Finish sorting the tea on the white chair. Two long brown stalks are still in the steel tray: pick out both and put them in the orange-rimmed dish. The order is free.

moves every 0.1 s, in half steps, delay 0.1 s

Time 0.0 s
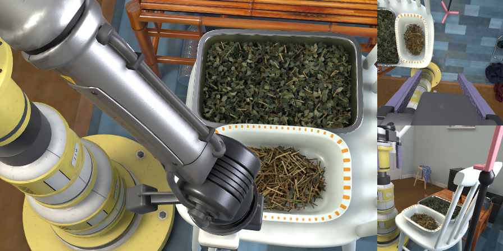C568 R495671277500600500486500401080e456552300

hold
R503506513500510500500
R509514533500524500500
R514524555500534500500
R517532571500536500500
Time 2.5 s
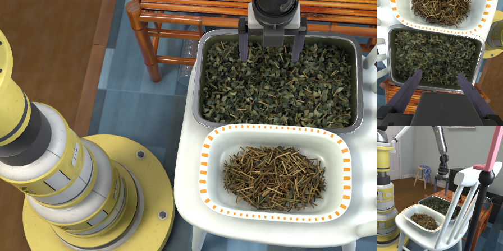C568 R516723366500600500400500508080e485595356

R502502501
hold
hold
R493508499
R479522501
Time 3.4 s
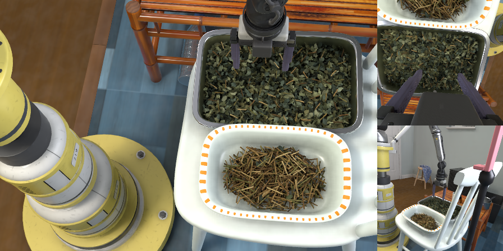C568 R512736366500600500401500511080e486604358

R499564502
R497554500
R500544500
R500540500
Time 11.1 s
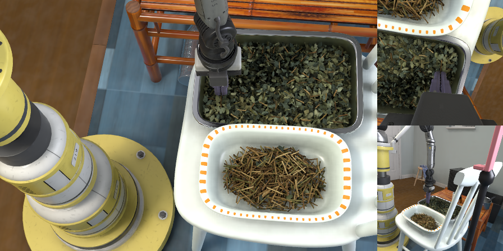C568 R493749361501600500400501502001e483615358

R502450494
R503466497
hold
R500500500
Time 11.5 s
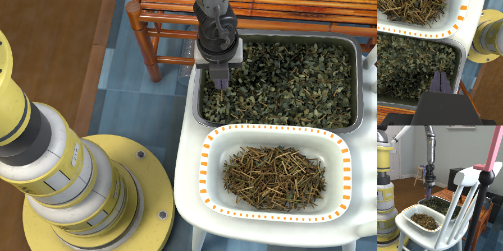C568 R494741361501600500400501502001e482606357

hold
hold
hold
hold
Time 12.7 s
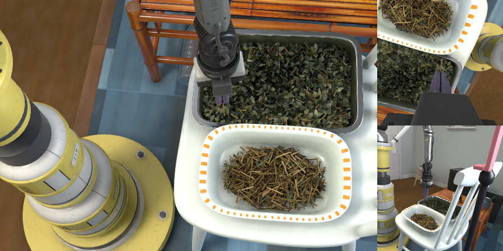C568 R494737349501600500401501486001e484603349

R507492407500462503500e503492417
R507498407500462503500e500500415
R508502408500462500500e498502418
R507506415500464500500e497506425
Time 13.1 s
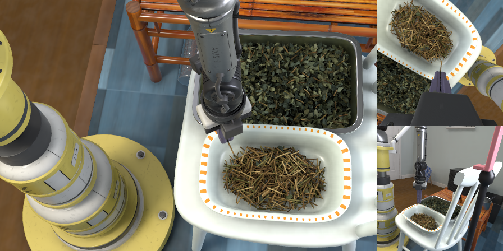C568 R495736329500600500409500459001e485600331

R504510426500468500500e494510435
R503514440500474500500
R500520456500480500500
R502514476
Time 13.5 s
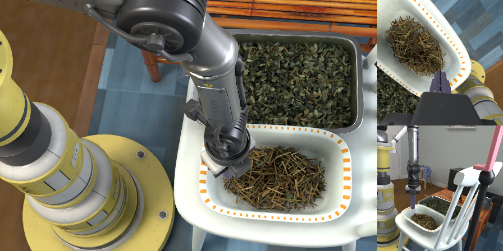C568 R496738314500600500420500440001e484603317

hold
hold
hold
hold
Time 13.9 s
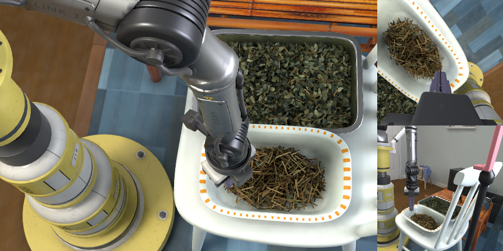C568 R496739312500600500422500438001e484605314

hold
hold
hold
hold
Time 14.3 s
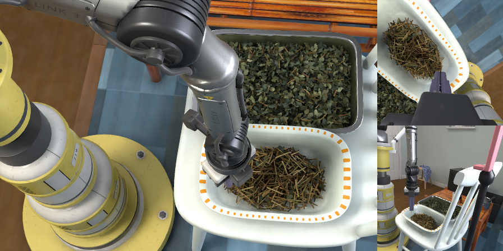C568 R496739312500600500422500438001e484605314

R498504499500498500500
R497520497
R495538496500498500500
R494546495500496500500
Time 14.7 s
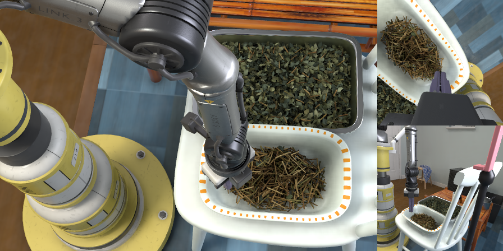C568 R496742311500600500422500437001e484607314

R494546495500496500500
R493540496
R494534498
R497526497e492528501
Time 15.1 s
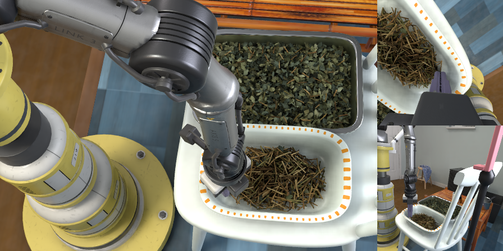C568 R494752311500600500424500436001e485616313

R498518499e490520502
R500510500
hold
hold
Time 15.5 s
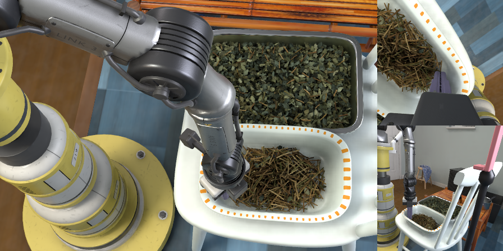C568 R494756310500600500423500436001e484621313

hold
hold
R500500500500500500514
R500500500500500500507
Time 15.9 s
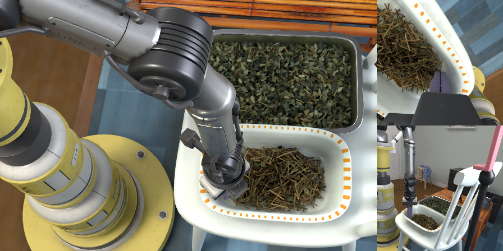C568 R494755310500600500423500436001e484621313

hold
hold
hold
hold
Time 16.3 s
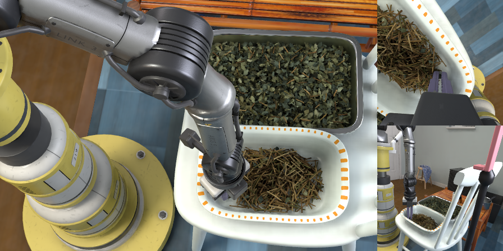C568 R494755310500600500423500436006e484621313

R500498500
R500486500
R500474500500500500518
R504460501
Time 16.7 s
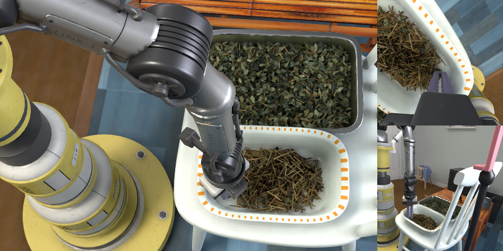C568 R494753310500600500423500436006e484619313

R507450504500500500540
R513446503500500500527
R515450504
R510468503
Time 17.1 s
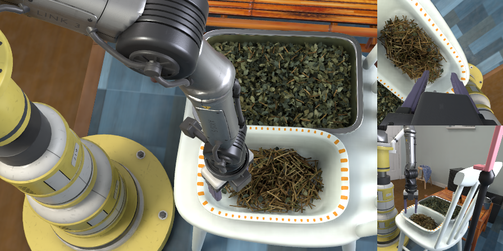C568 R496742311500600500423500436048e483609313

hold
hold
hold
hold
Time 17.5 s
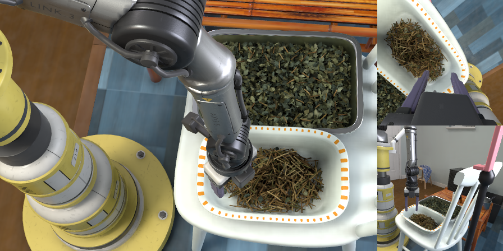C568 R497740311500600500423500436048e483605314

hold
hold
hold
hold
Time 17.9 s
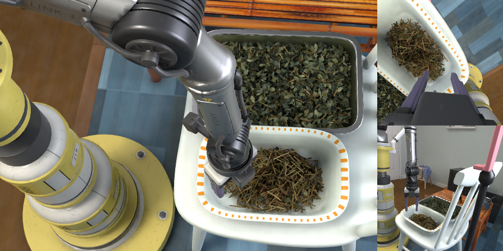C568 R497740311500600500423500436048e483606314

hold
hold
hold
hold
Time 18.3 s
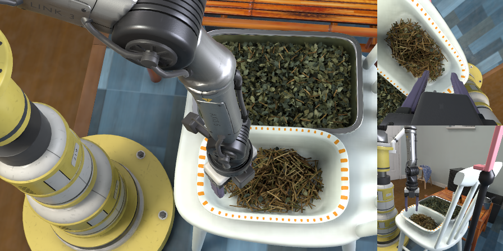C568 R497740311500600500423500436048e483606314

hold
hold
hold
hold
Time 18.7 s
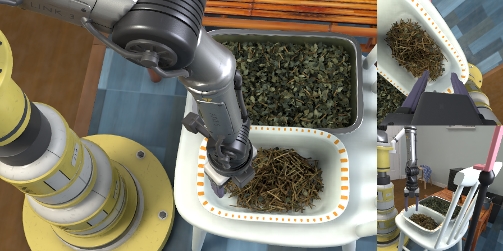C568 R497740311500600500423500436048e483606314

hold
hold
hold
hold
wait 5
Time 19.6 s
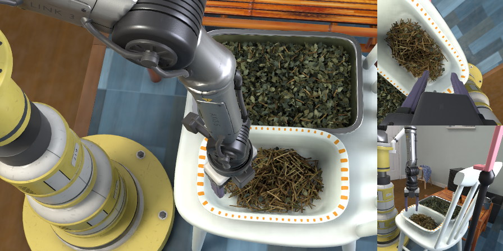C568 R497740311500600500423500436048e483606314

hold
hold
hold
hold
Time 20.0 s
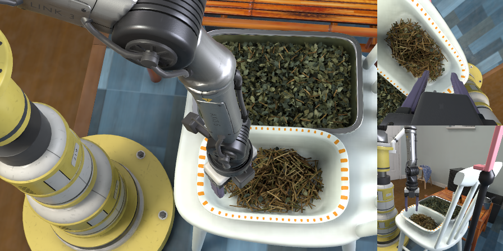C568 R497740311500600500423500436048e483606314

hold
hold
hold
hold
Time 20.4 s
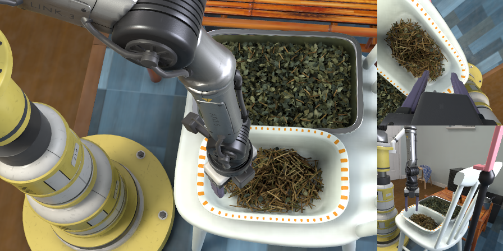C568 R497740311500600500423500436048e483606314

hold
hold
hold
hold
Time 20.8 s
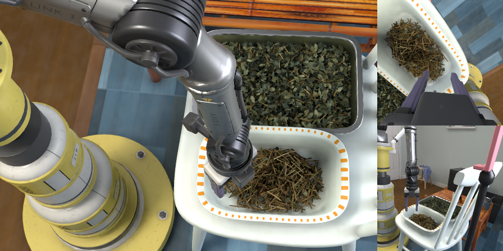C568 R497740311500600500423500436048e483606314

hold
hold
hold
hold
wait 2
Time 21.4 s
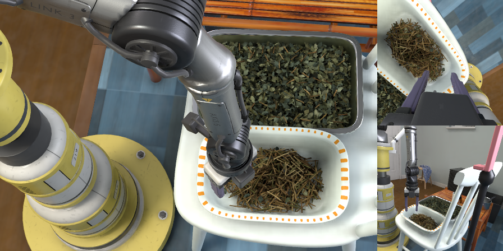C568 R497740311500600500423500436048e483606314

hold
hold
hold
hold
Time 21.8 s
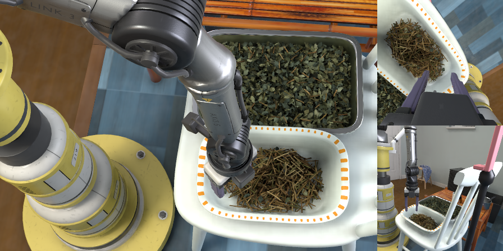C568 R497740311500600500423500436048e483606314

hold
hold
hold
hold
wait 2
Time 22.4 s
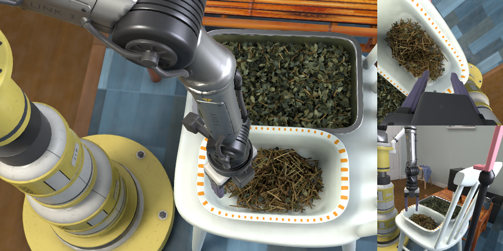C568 R497740311500600500423500436048e483606314

R515496523500508500532
R530490545500520500500
R542488563500528500500
R550488575500532500500
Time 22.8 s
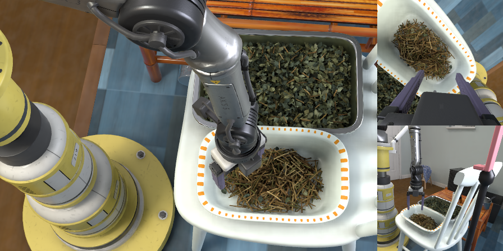C568 R501739318500600500417500444078e484605319

R553492580500534500500
R555496581500536500500
R554500583502536501500
R554502583501536498500
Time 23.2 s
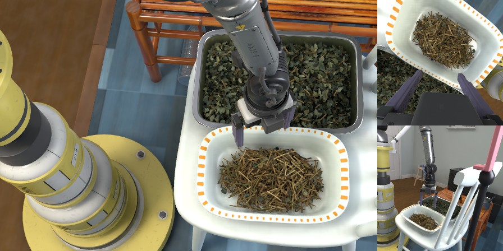C568 R513737336500600499406499467080e487606333

R552504582501536498500
R552508579501536498500
R548512573501532498500
R542516566500528500500
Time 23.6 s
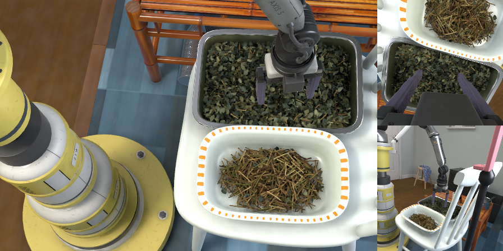C568 R525738354500600500400500494080e488612346

R535516552500524500500
R527514540501518498500
R513510521501510498500
R505504507
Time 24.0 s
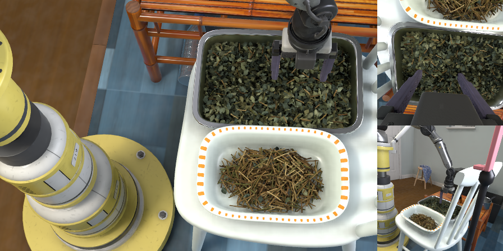C568 R531742364500600500401500510080e489620353

hold
hold
hold
hold
hold
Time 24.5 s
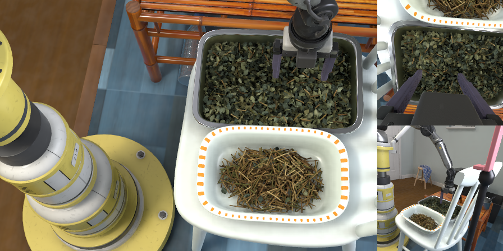C568 R532742365500600500401500511080e489621353

hold
hold
hold
hold
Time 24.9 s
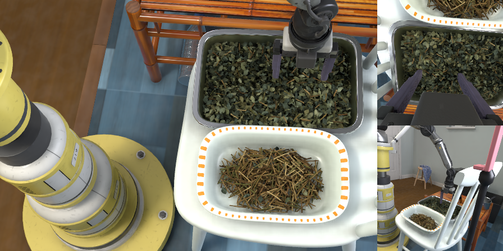C568 R532742365500600500401500511080e489621353

R500518500
R500534500
R498540499
R500536500
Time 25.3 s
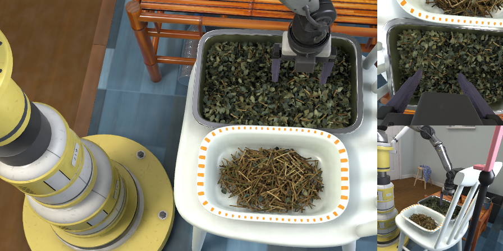C568 R532747365500600500401500511080e489625353

R500538500
R502536501
R500530500
R498522499
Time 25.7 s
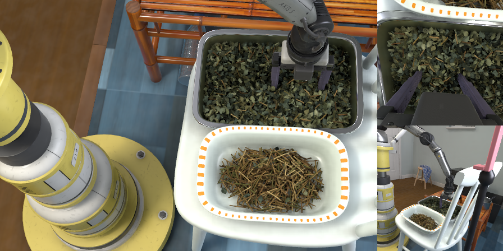C568 R532755365500600500401500511080e488634353

R500512500
hold
hold
R497506497500500500460
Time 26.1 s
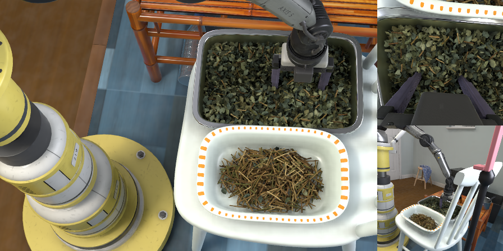C568 R532756365500600500401500511080e488636353

R497506497500500500460
R497506500500500500460
R496506499499500502460
R496504499500500503460
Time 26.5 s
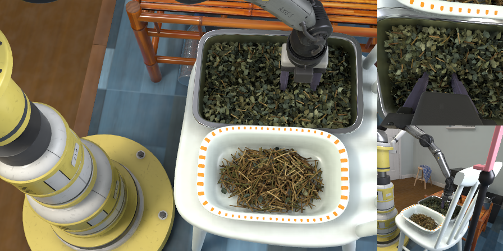C568 R532756365501600500401501511038e488636353

R498502499502500501468
R498502499500500500500
hold
hold
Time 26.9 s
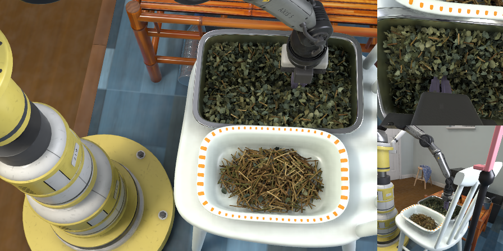C568 R532757364500600500401500511001e488637353

hold
hold
R499488502
R499472502
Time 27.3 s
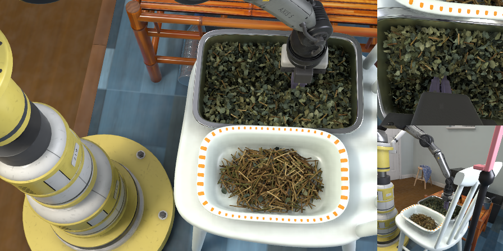C568 R532756364500600500401500511001e488637353

R502450501
R498442499
R500460500
hold
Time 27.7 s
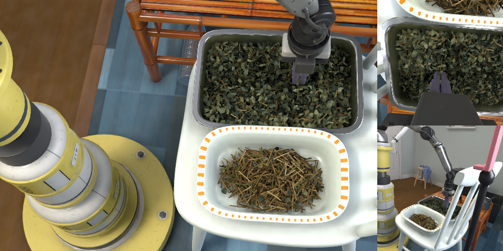C568 R532746365500600500401500511001e489626353

R500500500
hold
hold
hold
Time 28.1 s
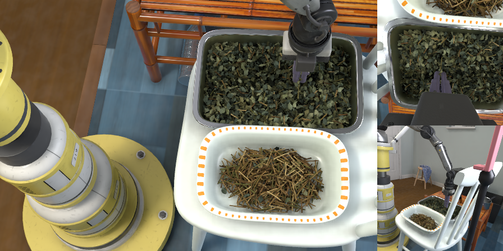C568 R532745364500600500401500511001e489624353

hold
hold
hold
R479490493
